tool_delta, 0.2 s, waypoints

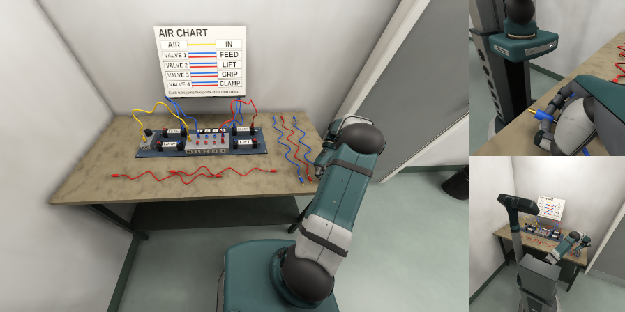R 412 602 390, 23 80 -56, -93 1 -36, 0, tips 17 36 105, 19 58 108, 6 44 63. Base. Head 0 49. Camera 1473, 0 75 66, 100 0 0

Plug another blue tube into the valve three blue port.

R511500485500500500500t502508496i502489494m500500499 E500500
